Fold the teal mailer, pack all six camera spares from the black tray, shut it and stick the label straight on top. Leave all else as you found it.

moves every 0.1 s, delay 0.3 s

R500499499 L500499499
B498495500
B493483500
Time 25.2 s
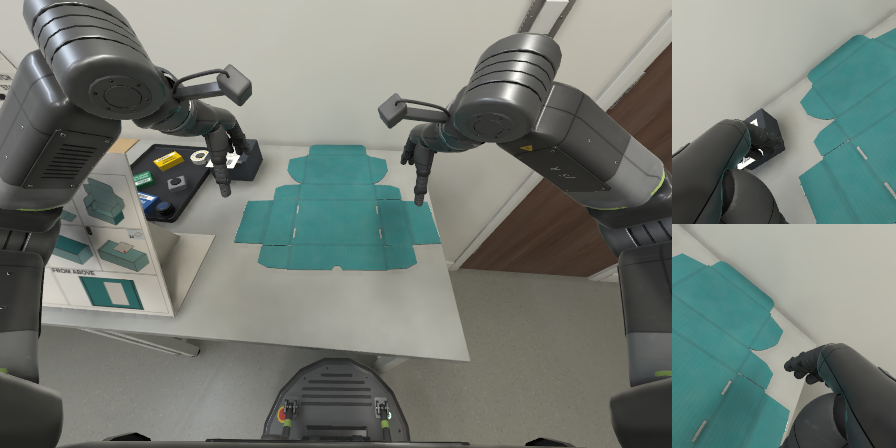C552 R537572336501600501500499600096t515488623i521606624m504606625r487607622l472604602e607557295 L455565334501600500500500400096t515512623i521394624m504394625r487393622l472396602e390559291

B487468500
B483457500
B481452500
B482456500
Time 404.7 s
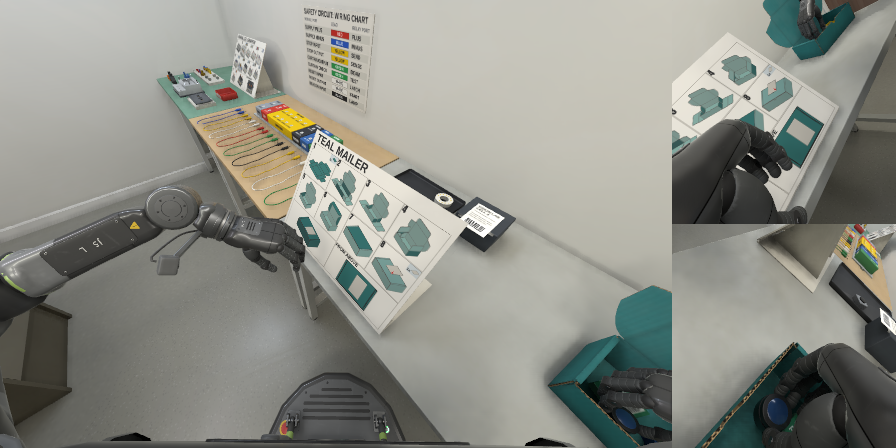C548 R619621254500600502431499573028t515523624i521568626m504565625r487560622l472563609e598597181 L472603314527596499404527500038t515480624i521427625m504427625r488427621l472425609e375572272

Rt502511498i500491498
Rt502513497m500496499r500501501
Rt502515497i499490498
Rt501508499i499495499m500498500
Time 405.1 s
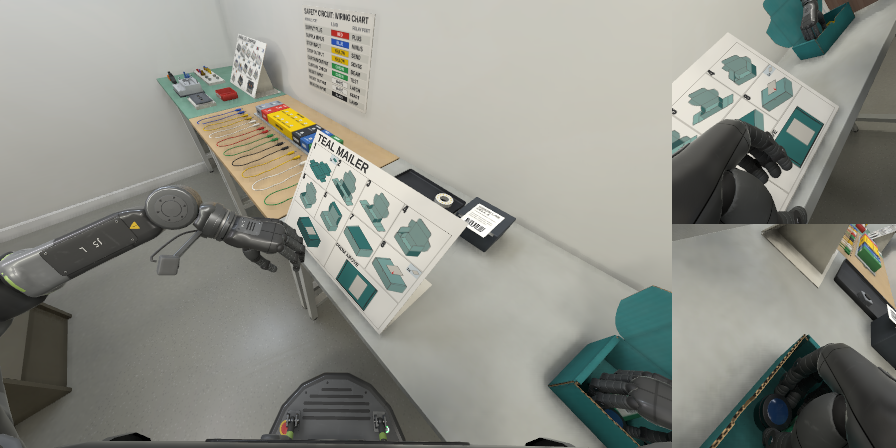C548 R620625254500600502431499573029t515523624i521568626m504565625r487559621l472563609e597599180 L472603314527596499404527500038t515480624i521427625m504427625r488427621l472425609e375572272

Rt499500500i500500499m500501500r499500500
Rt500499500i500501500r500501500l500501500
Rt500498500i500502500m500502500r500502500l500502500
Rt500498500i500502500m500502500r500503500l500503500
Rt500497500i500502500m500503500r500504501l500504500
Rt500493500i500507500m500511500r500514501l500511500
Rt500495500i500507500r500516502l500513500
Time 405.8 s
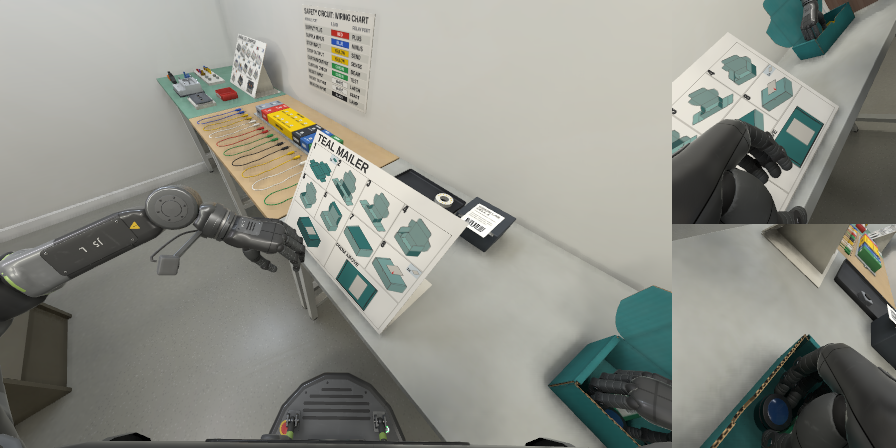C548 R619626254500600502431499573033t515520625i521571626m503567626r487560620l472565609e596599180 L472603314527596499404527500038t515480624i521427625m504427625r488427621l472425609e375572272

Rt501498500r500517502l500511500
Rr501512500l500506500
Rr500504500
hold
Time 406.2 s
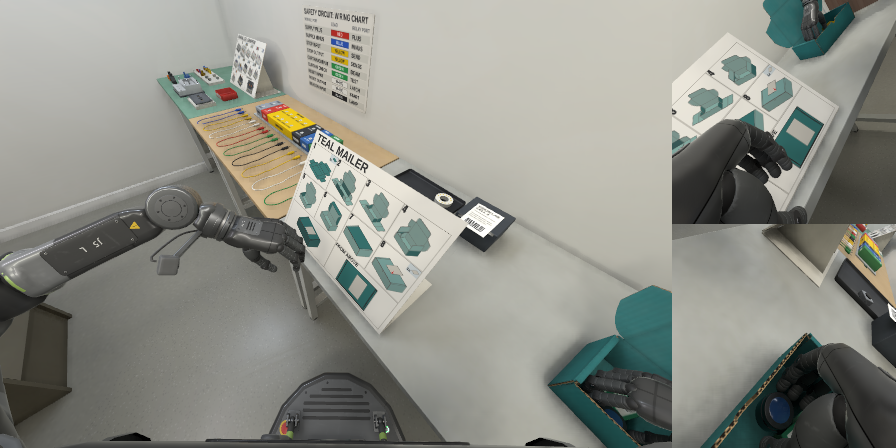C548 R619626254500600502431499573048t515515625i521578626m503577626r487575622l472578609e596599180 L472603314527596499404527500038t515480624i521427625m504427625r488427621l472425609e375572272

Rr500498500
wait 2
R500490501
R500480501
R499472501
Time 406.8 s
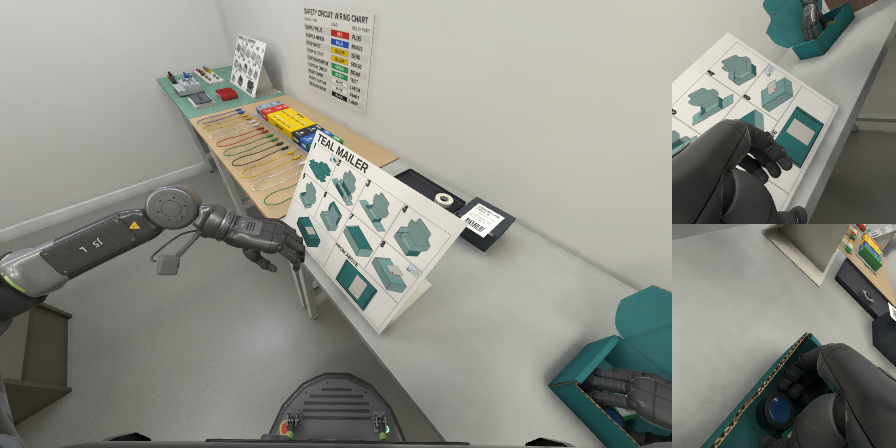C548 R619626254500600502431499573047t515516625i521578626m503578626r488579621l472580609e596599180 L472603314527596499404527500038t515480624i521427625m504427625r488427621l472425609e375572272

R498471501
R498470501
R497471503500501500500
R496477506500502500500
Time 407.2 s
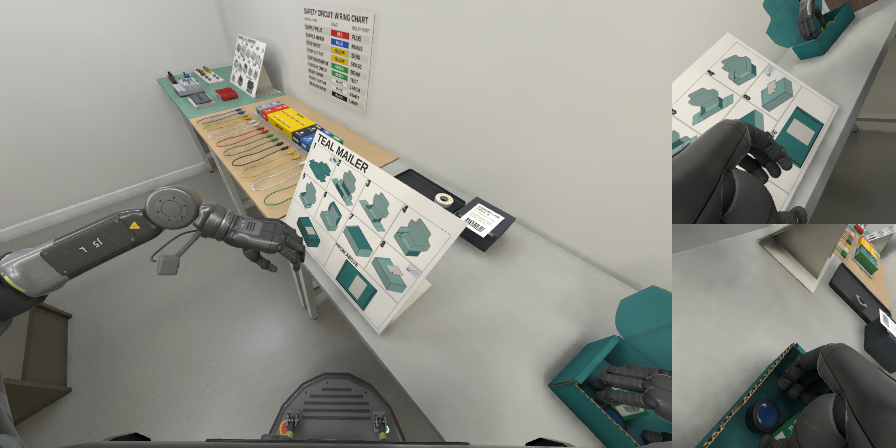C548 R619617254500600502431499573047t515516625i521578626m503578626r488578621l472580609e599596181 L472603314527596499404527500038t515480624i521427625m504427625r488427621l472425609e375572272

R496485512501504500500
R496491522503508500500
R496493533504514500500t500498500i500502500m501503500r500502500l500503500
R496495542505517500500r500503500
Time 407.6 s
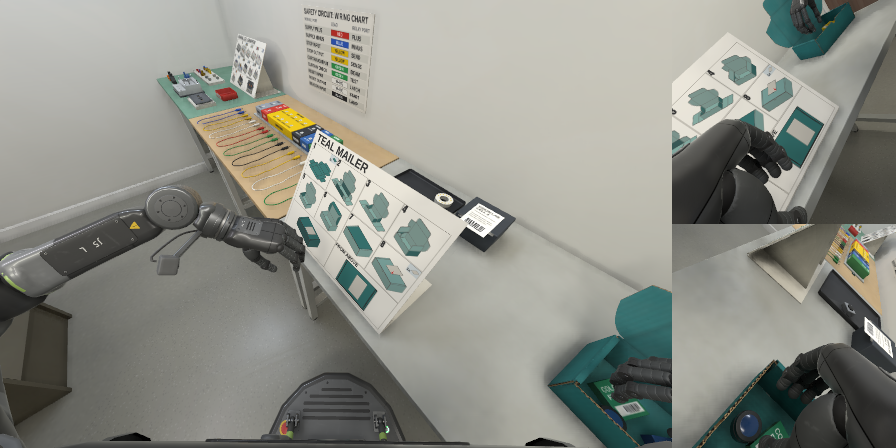C548 R618608256501600502433499575047t515516625i521578626m503578626r488578621l472580609e603594182 L472603314527596499404527500038t515480624i521427625m504427625r488427621l472425609e375572272

R494496547506518500500
R492497547506515500500r500501500
R490498545505512501500t500499500
R489498543503509502500
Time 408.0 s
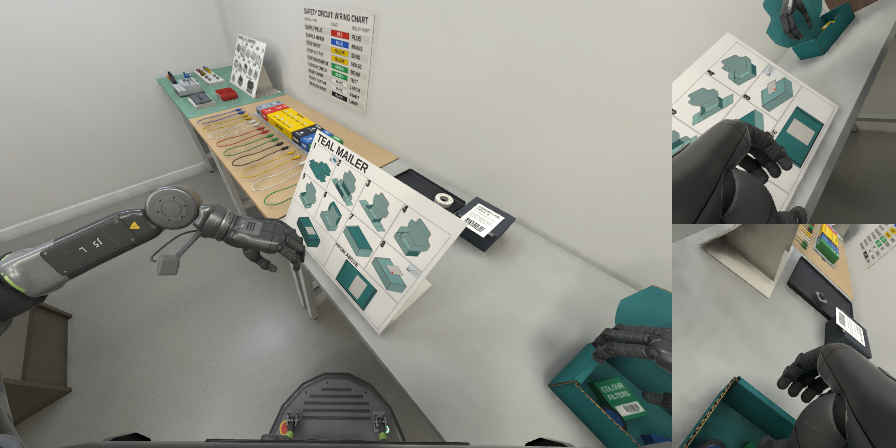C548 R616606271502600508450494586051t515514625i521580626m504580626r488581621l472583609e607596187 L472603314527596499404527500038t515480624i521427625m504427625r488427621l472425609e375572272

R487499542503507503500t500498500i500502500m500502500r500502500l500502500
R485499544503505504500t500498500
R483500545503504504500t500498500i500502500
R482500547502504504500t500497500i500503500m500503500r500502500l500502500e524489531
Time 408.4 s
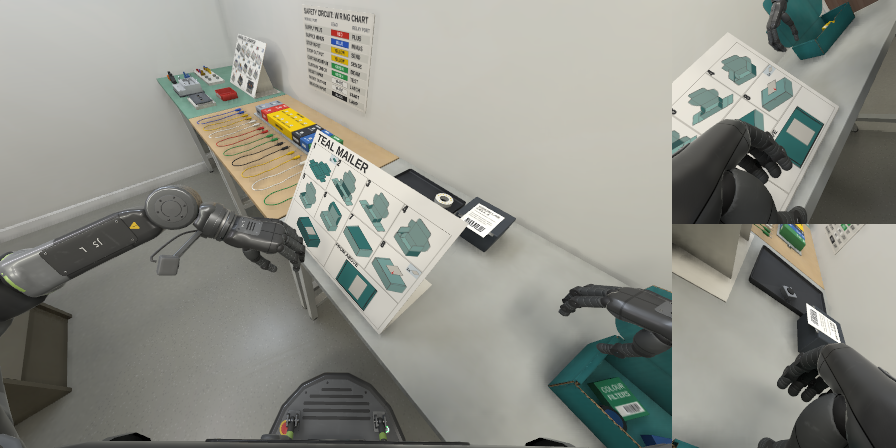C548 R612605286501599512462489592052t515513625i521580626m504581626r488581621l472583609e612596193 L472603313527596499404527500038t515480624i521427625m504427625r488427621l472425609e375572272

R482500547502503505500r500502500e524486533
R481499547502503505500
R480499546502503505500
R479499546501503505500
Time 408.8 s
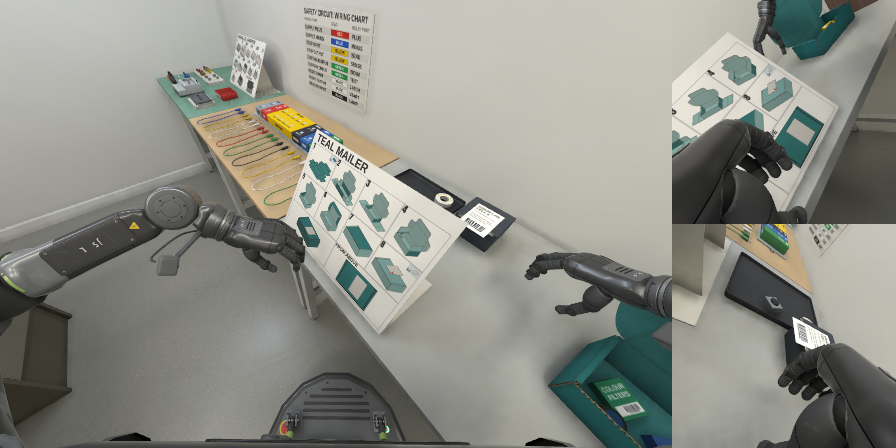C548 R604605306495599515468484593059t515510625i521584626m504584626r488584621l472586609e623592208 L472603313527596499404527500038t515480624i521427625m504427625r488427621l472425609e375572272

R479500546501503505500
R479499546502503505500
R479499543502503505500
R482499536501503503500
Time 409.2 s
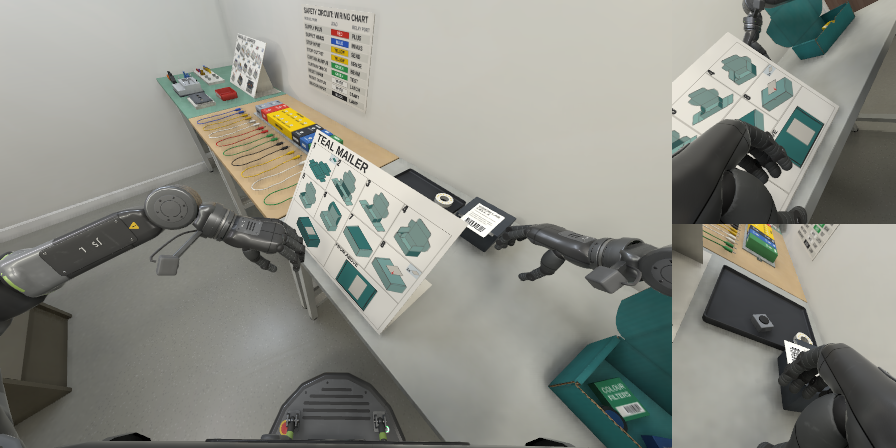C548 R596605324489598516473481594060t515510625i521584626m504585626r488585621l472587609e631583224 L472603313527596499404527500038t515480624i521427625m504427625r488427621l472425609e375572272

R486500529501503502500e505481530
R488500525501503502500e495511527
R485500527501503502500e487535531
R482499532500504502500
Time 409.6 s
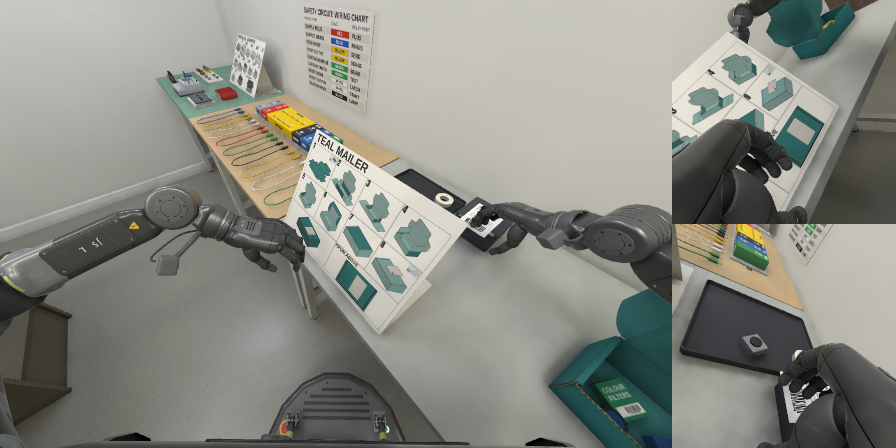C548 R589605339485597518478479595060t515509625i521584626m504585626r488585621l472587609e636570238 L472603313527596499404527500038t515480624i521427625m504427625r488427621l472425609e375572272

R479500535499507500500
R478502535497509498500
R476506535495512497500
R476508535493515495500
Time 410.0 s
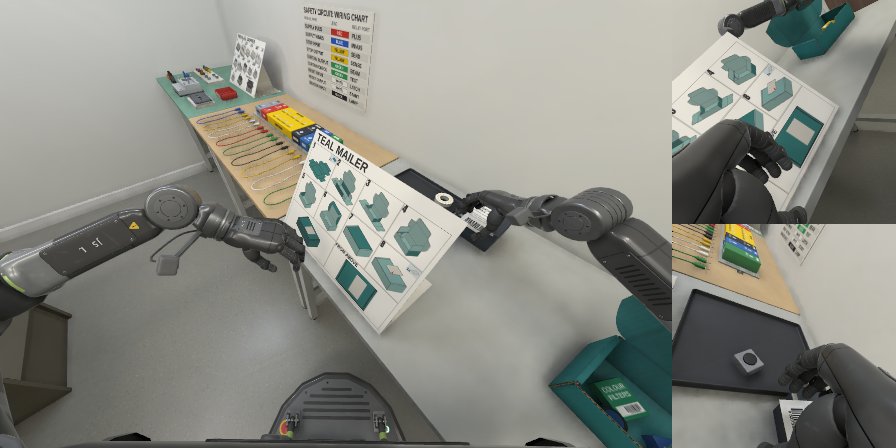C548 R583605349483597518483479596060t515509625i521584626m504585626r488585621l472587609e632581248 L472603313527596499404527500038t515480624i521427625m504427625r488427621l472425609e375572272

R476511535492517494500
R478513533491518493500
R480515528492516494500
R483516523493514495500
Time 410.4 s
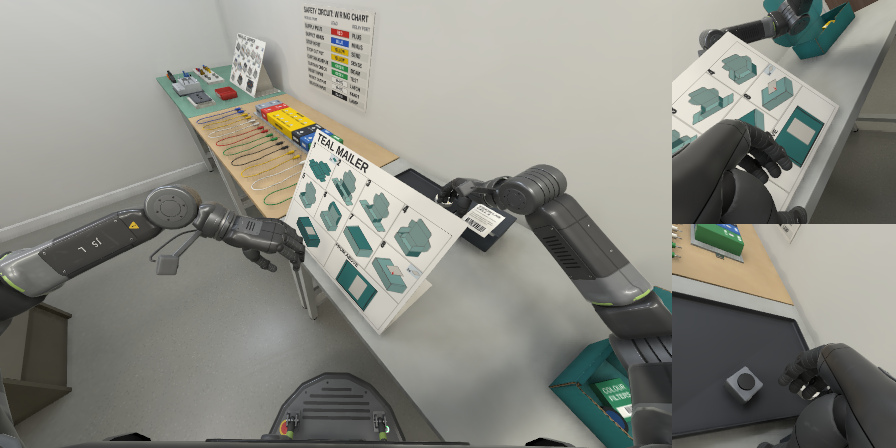C548 R573608364492599511502489599060t515509625i521584626m504585626r488585621l472587609e616592273 L472603313527596499404527500038t515480624i521427625m504427625r488427621l472425609e375572272

R489517516495509496500
R493517510497505497500
R497519506
R499521503500501500500
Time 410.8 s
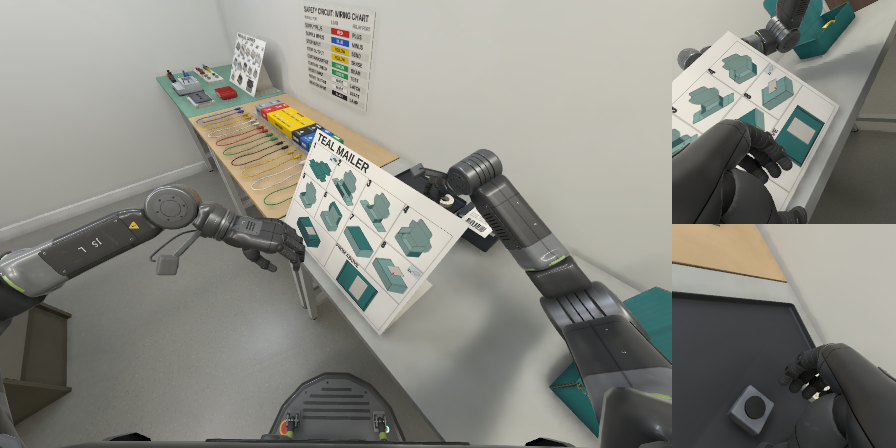C548 R567614373499600502519498598060t515509625i521584626m504585626r488585621l472587609e605594285 L472603313527596499404527500038t515480624i521427625m504427625r488427621l472425609e375572271

R499521502
R499518501
R499512500
hold
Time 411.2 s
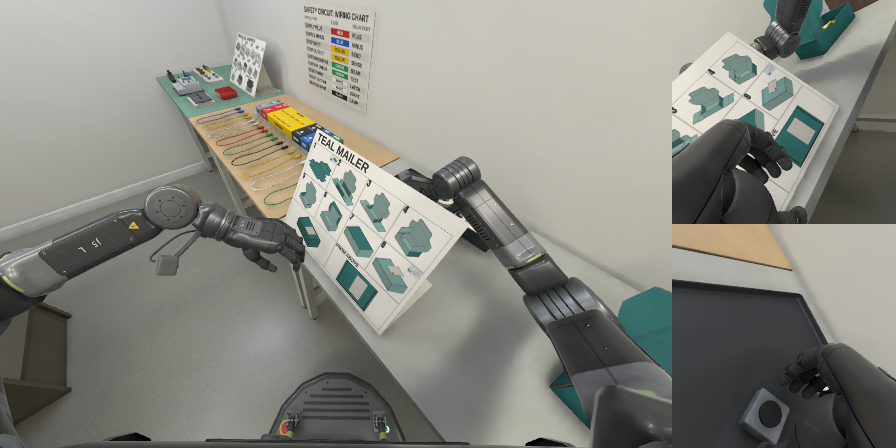C548 R566622376501600500522499598060t515509625i521584626m504585626r488585621l472587609e600596287 L472603313527596499404527500038t515480624i521427625m504427625r488427621l472425609e375572271

R501500499
hold
hold
hold
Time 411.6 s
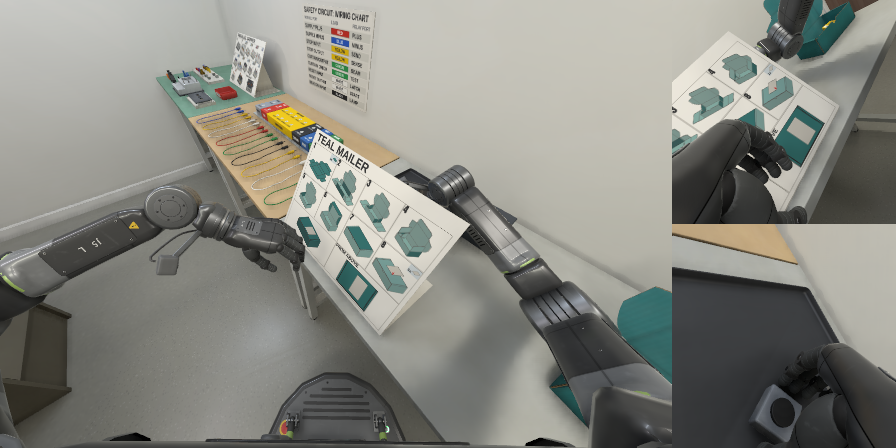C548 R565627376501600501522499598060t515509625i521584626m504585626r488585621l472587609e599598286 L472603313527596499404527500038t515480624i521427625m504427625r488427621l472425609e375572271

hold
R501498498
hold
R501498498
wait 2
Rm500499500r500499500
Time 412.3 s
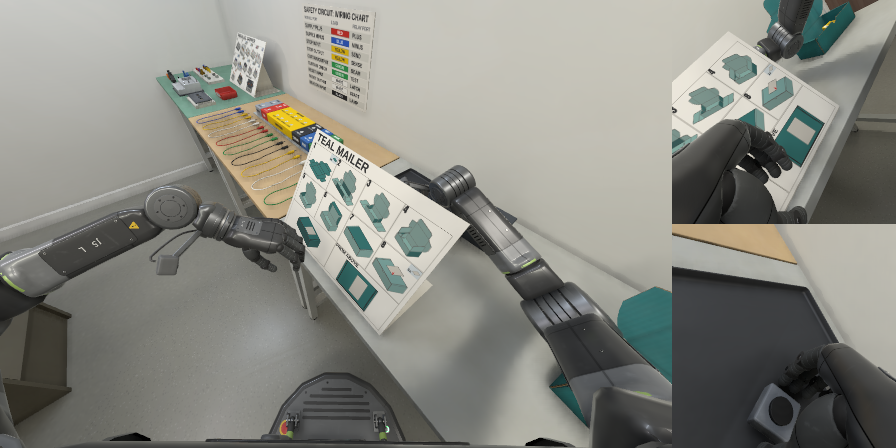C548 R566626376501600501522499598060t515509625i521584626m504585626r488585621l472587609e600598286 L472603313527596499404527500038t515480624i521427625m504427625r488427621l472425609e375572271

Rt500505500i500496500m500495500r500495500l501495500
hold
Ri500495500m500495500r500495500l500496500
Rt500504500i500495500m500494500r500495500l500496500
Rt500504500i500495500m500494500r500495500l500496500
Rt500504500i500494500m500494500r500495500l500496500
Rt500504500i500494500m500494500r500495500l500496500
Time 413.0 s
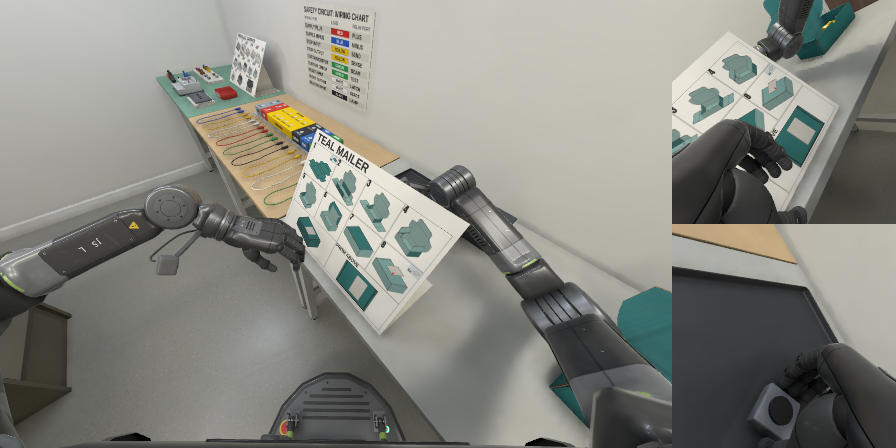C548 R566626376501600501522499598050t515514625i521579626m504579626r488579621l473581609e600598286 L472603313527596499404527500038t515480624i521427625m504427625r488427621l472425609e375572271

Rt499500500i500494500m500494500r500495500l500496500
Rt500504499i500498499m500499499r500495500l500493500
Rt501511498i500497499m500499499r500496500
Rt501518497i500495499m500499499
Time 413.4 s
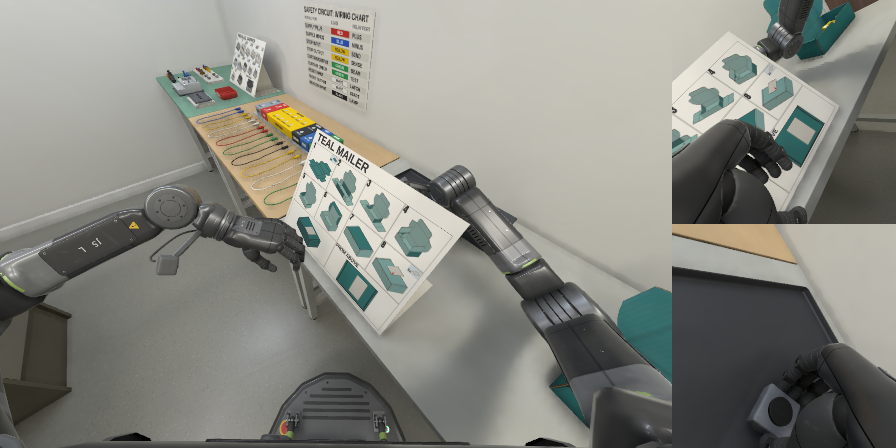C548 R566626376501600501522499598041t515517625i521574626m504572626r488572621l473576609e600598286 L472603313527596499404527500038t515480624i521427625m504427625r488427621l472425609e375572271

Rt501515498m500497499
Rt501515497i499491498m500494498r500498500l500499500
R500497499i499490498
R500492498l500499500
